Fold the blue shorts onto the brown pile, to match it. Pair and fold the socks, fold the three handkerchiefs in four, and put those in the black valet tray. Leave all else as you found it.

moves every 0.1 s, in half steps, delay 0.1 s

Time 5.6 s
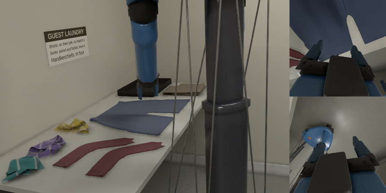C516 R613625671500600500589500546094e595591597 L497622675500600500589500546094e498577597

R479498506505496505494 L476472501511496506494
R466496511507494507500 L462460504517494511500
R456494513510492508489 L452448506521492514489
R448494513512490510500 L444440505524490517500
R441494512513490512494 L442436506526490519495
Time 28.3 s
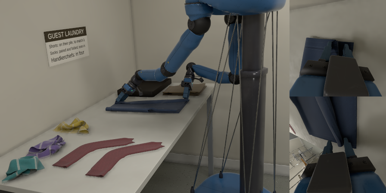C516 R557648743472579445522561576039e637613728 L444648758431572494535540584040e530586698

R509458512 L516460501
R510448516 L523448501
R507456515 L524450499
R504478507 L516464501
L506486501
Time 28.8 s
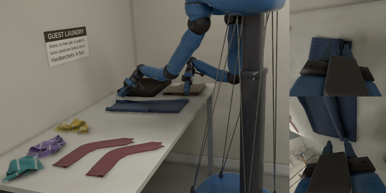C516 R559638747471579445522561576040e635613729 L449637759431572495535540584040e534590696

hold
hold
R500498500500502500500 L500498500
hold
hold
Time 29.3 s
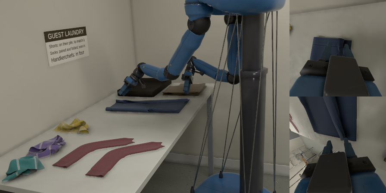C516 R559637747471579445522561576040e634613730 L449636759431572494535540584040e534591695

L500498500
hold
L500498500
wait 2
R494500499504494501505 L501496487500502498504
R484500501509490502506 L503494473499506494500
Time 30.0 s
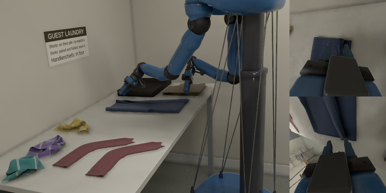C516 R559637747471579445522561576040e635613729 L450635759431572494535540584040e534591695

R474500503513486505500 L503494454498512490500
R468500503520480506505 L505490444498516488507
R464498501522478508500 L507488435497518486500
R460498502524476507505 L509488433497518484504
R458500503524474507500 L511490432497518484500
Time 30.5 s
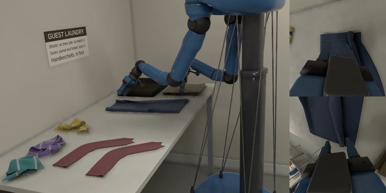C516 R550637748476586455504548588056e629613733 L451633744439579502551537578051e537599684

R459500500524474507505 L511492434499520484503
R461500500524476507500 L513492436498520482500
R459498500524476509505 L514492440496518482503
R459498498524476509500 L515494442497518484500
R461498498524476507505 L517496443497518484503
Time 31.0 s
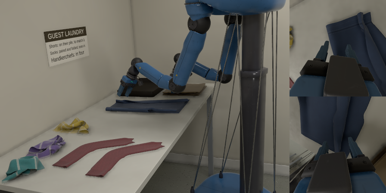C516 R539637748478593470479525594066e621612736 L455630727454588511570529566057e539605671

R462500496522474508500 L520498447497520484500
R460500496522474506503 L520500451495520487500
R460500496517470503500 L523500452494524491500
R458500494512468498504 L525502454491526496503
R455500491511468496500 L529504453490528500500
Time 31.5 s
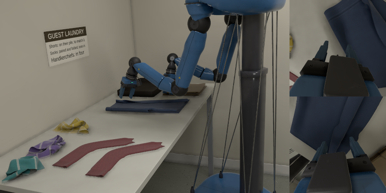C516 R528638746480596482453507588078e612610736 L461630712467593515585523548063e541607664

R455500489511466496503 L531504453492528500500
R455502489511466496500 L533504452492528500500
R454502487509468496504 L533506454489528498503
R456502487509468496500 L534508456489528498500
R458504486511466496503 L532508459492528500500
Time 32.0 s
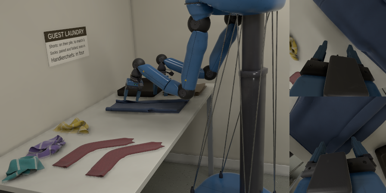C516 R515638743490599487428501569085e597605737 L470631700471595515595525521066e548611656

R460506486511466496500 L531508463492528500500
R463506487511468494504 L530508465490528500503
R467508486511468496500 L528508468490528500500
R471508488509466496500 L525510470491528498500
R477512488507470496500 L519510476491526498500
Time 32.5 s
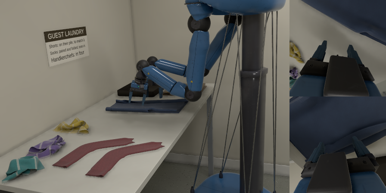C516 R504641739498600496409500542092e585598735 L478634690476596515596526492069e557612651

R482516491508474498500 L515510483492522500500
R486528493504480499500 L513510485494518499500
R491536494500486500500 L510510488496514499504
R495534495500492500500 L507508493498508500500
R497526496500494502500 L504506497498504500500
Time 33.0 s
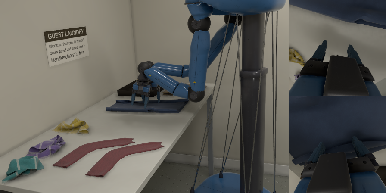C516 R500648737500600500403500523092e580595733 L482637685479597513593524473070e560613648

R498514498 L502504500498502500497
R500504500500500500500
R500498500
hold
hold
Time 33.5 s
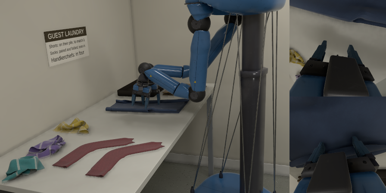C516 R500650737500600500402500521092e580595733 L482637685479597512593524472070e561613648

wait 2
R501500506
R505500515
R507500525500498500500
R508502531
R511502534
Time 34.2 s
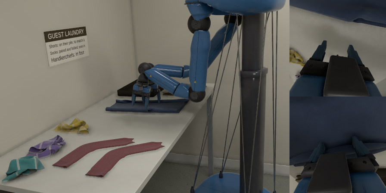C516 R501650741500600500402500521092e580596734 L482637685479597513593524472070e561613648

R514500538500498500500
R514500538
R516500538
R518500539
R520500539
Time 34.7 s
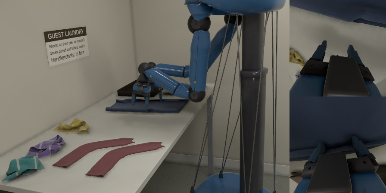C516 R505651751500600500402500520092e583597738 L482637685479597513593524472070e561613648

R520498537
R521498534
R521496530500504500500
R520492529500508500494
R521476524500512500500
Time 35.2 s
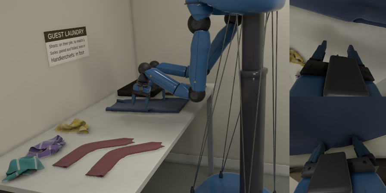C516 R510650761500600500402500522092e587599741 L482637685479597512593524472070e561613648

R520462518502516498492
R517462511502514498504
R512470508500510500500
R507484503
hold
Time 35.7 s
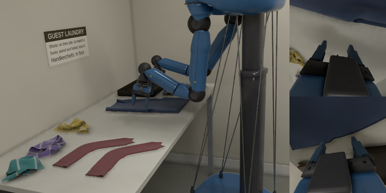C516 R514642765500600500406500533085e589600743 L482637685479597513593524472070e561613648

R500500500
hold
hold
hold
R500500498500502500503 L507502513501502496500
R501502494500504500494 L514504530502504491500
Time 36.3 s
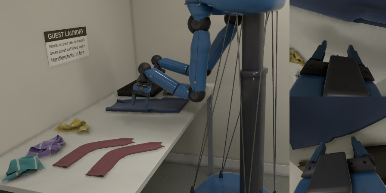C516 R515642765500600500405500533085e589600743 L482637685479597512593524472070e561613648

R500504492500504500500 L522510547501506487500
R500508490500504500489 L527514560501508484500
R500512490500504500500 L530518565500508482500
R500516488500504500482 L530522565498508482500
R499518486500504500500 L529528559492508483500
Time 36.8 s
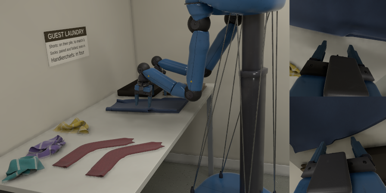C516 R515643763500600500407500536081e590601742 L487640697491599514593514467070e556612652

R500520488500504500500 L525530552491508486500
R499522494 L517530531492504491500
R499522496 L506528511
R502518498 L500520502498500500500
R500512498 L500514498
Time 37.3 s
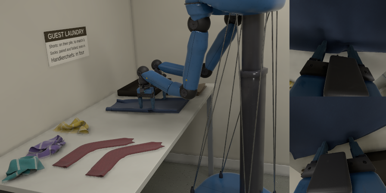C516 R514650760500600500408500539070e591602741 L493649710503600508592500462070e552611657

R500506500
R500502500 L500502500
hold
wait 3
L500500498
hold
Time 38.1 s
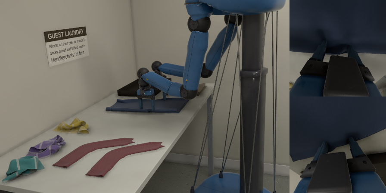C516 R514651760500600500408500539070e591602741 L493651710503600507592500461070e552611657

hold
L502500500
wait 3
R500502500 L500502500
R500504500 L500506500
R500506500 L500508500
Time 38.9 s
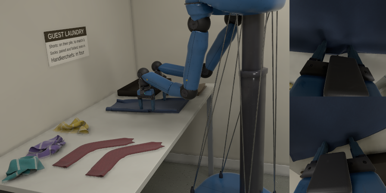C516 R514652760500600500408500539070e591602741 L493651709503600507592500461070e552611657

R500508500 L500508500
R502508500 L500508500
R502508500 L502508500
R500508500 L500508500
L500508500
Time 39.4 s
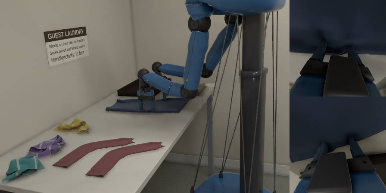C516 R514652760500600500408500539070e591602741 L493652710502600507592501461070e553611657

hold
R500508500500500498493 L500510500500500498494
hold
R500508500500500500492 L500508500500500498492
hold
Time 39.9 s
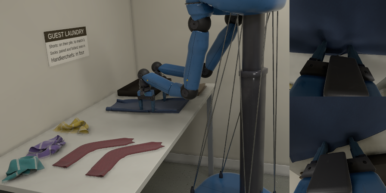C516 R514652760500600500408500539064e591601741 L493652710502600507592501461068e553611657

R502508500500500498494 L502508500500500498494
hold
R500508500500500500494 L500508500500500498494
hold
R502508500500500500497 L502510498498500498497
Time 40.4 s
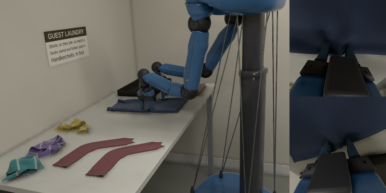C516 R514652760500600500408500539052e591602741 L493652710502600507592501461052e553611657

hold
R500510500500500498495 L502508500500500498495
hold
L500510500500500498497
R500508502
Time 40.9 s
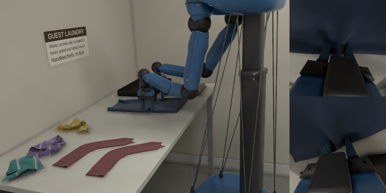C516 R514652760500600500408500539045e591601741 L493652710502600507592501461043e553611657

R500508502500500500491 L500508500500500498495
hold
R502510500500500498495 L502510498500500498490
hold
R502508500500500500490 L502508500500500498495
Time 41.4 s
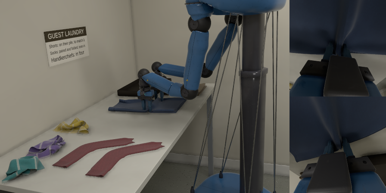C516 R514652760500600500408500539033e591602741 L493652710502600507592501461030e553611657

R502510500500500500490
R500510500500500498495 L500510500500500498490
L500510500500500498490
R502508502500500498490 L500510498500498498492
R502508502500500498490
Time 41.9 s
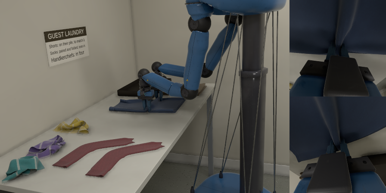C516 R514652760500600500408500539014e591601741 L493652710502600507592501461015e553611657

R502510500500500498495 L500510500500500498492
hold
R502508500502500500494 L500510498500500498494
R502508502502500500494 L500508498498500498494
R502510502500500498495 L502510500498500498494
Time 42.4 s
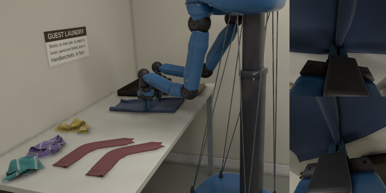C516 R514652760499600500408499539010e591602741 L493652710502600507592501461012e553611657

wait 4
R502508500
hold
hold
L500508498
R502502500e502492500 L500502500e502492498
R502488500e502480500 L500488500e502480500
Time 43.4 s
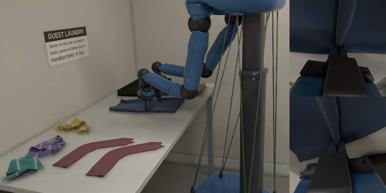C516 R514652760500600500408500539010e591602741 L493652710502600507592500461012e553611657

R500472502e500466500 L500474500e502468500
R500458500e500460500 L502460498e500460500
R502448500e500458500 L502448498e498458500
R502448500e500458500 L502448500e498458500
R500456500e500458500 L500454500e498458500
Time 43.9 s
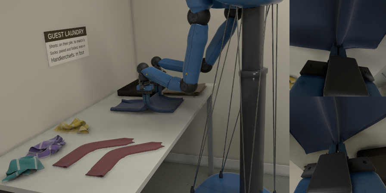C516 R514642760500600500408500539010e591593741 L493642709503600507592500461008e553603657

R500460500e500458500 L500460500e500458500
R500460500e500458500 L500462500e500458500
R500460500e500458500 L500460500e500458500
R500458500e500458500 L500456500e500458500
R500458500e500458500 L500458500e500458500
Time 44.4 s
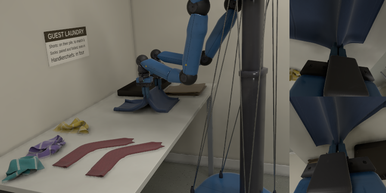C516 R514630760500600500408500539010e591581741 L493630710503600506592500461008e553591657

R502456500e500460500 L502458500e500460500
R502460500e500460500 L502460500e500460500
R500460500e500460500 L500460500e500460500
R500464500e500460500 L500462500e500460500
R500470500e500460500 L500470498e502460498
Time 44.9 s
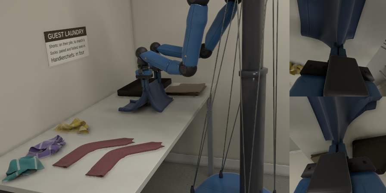C516 R514619760500600500408500539010e591570741 L493619710503600506592500461008e552579657

R502482500e502472500 L500484498e502472498
R502494500 L500494500
hold
hold
hold
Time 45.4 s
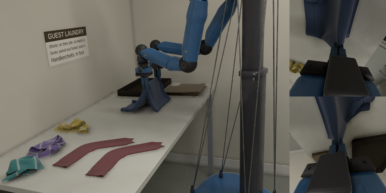C516 R514616760500600500408500539010e591564741 L493616710503600506592500461008e553574657

hold
hold
R498486502501500504500 L498486500501500504500
R495472505503500505500 L495472503502500508500
R489456508504500509500 L489456508502500510500
R486444511507500513500 L484444513503500514500
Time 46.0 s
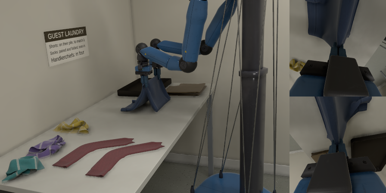C516 R514614761499600500408498539010e592564741 L493614710501600507592502461008e553574657

R483438516507502515500 L481438518502500518500
R479438519508502517500 L480438521502500518500
R478440523508500517500 L476440523504500518500
R477446525507500515500 L474446524504502518500
R475452526507502515500 L473452526504502518500
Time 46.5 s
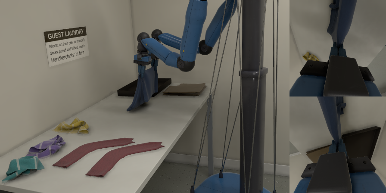C516 R508597765484598507410482539010e591564741 L487597715485598510591518462008e550573661

R473456526507502515500 L471456528503500516500
R474458530505502513500 L468458533505502513500
R472460534504502511500 L468462535504502511500
R469464537506502511500 L467464537504502511500
R467464539506502511500 L464464542504502511500
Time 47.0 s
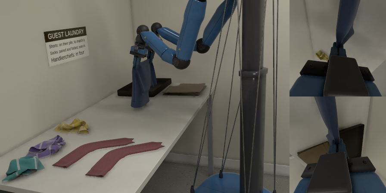C516 R501585773472595513413469539010e588561744 L479585724472595513587531461008e545570667

R468466543504504511500 L463466547506502511500
R467468548504504511500 L461468549507504513500
R463472550506502511500 L459472549505504513500
R463476550506502511500 L460474551504502511500
R465480550506502511500 L460478553506502509500
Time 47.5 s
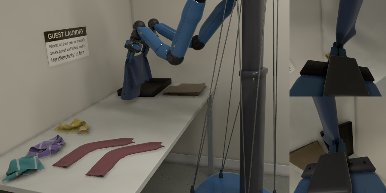C516 R491577786463591518418458539010e581556750 L468577736462591519582542461008e537565676

R467482548504502511500 L463482548506502509500
R475488538504502509500 L471488539504502509500
R483492524 L481492526
R492494512 L490494512503500504500
R498494502500500502500 L498496502
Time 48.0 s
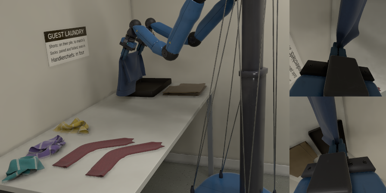C516 R483574797456587522422451539010e577551755 L458573748456587522578549461008e532560683

hold
hold
hold
hold
hold
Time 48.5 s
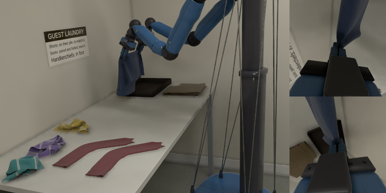C516 R482573798455587522422450539010e577551755 L458573749455586523577550461008e532560683

hold
R502498500
hold
B499496501
B499489502
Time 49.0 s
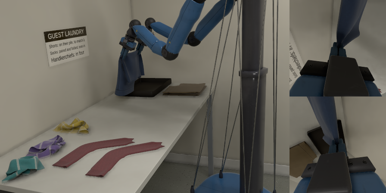C516 R482573798455587522422450539010e577551755 L458573749455587523577550461008e532560683

B498481503
B497474504
B496468505
B495462505
B495456506
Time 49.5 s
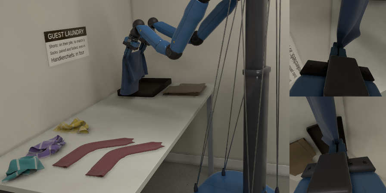C516 R489573804455587522422450538010e584551762 L465573755455587522578550463008e540560690

B495452508
B494449509
B493445508
B494443508
B494442509
